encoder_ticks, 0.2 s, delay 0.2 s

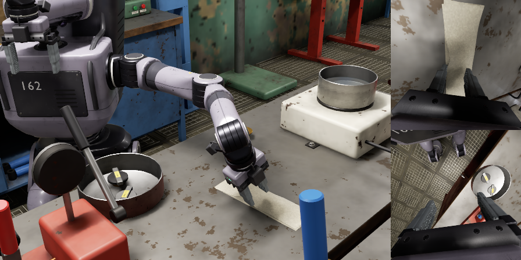R joints 154 -13 -118 55 -17 101 -122, 335 66 325, 0 0 -100, 0 100 0, 94. L joints 92 56 -88 47 69 -107 28, 456 608 39, -28 27 -92, -59 71 39, 40. Torso joints 306. Camera 1384 554 713, -88 -8 -47, -7 100 -4
3802,1905,711,2678,1849,3196,664,94,3097,2682,1045,2578,2836,831,2364,40,306

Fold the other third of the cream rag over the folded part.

3803,1904,711,2673,1849,3200,664,94,3181,2716,1054,2630,2895,789,2449,40,305
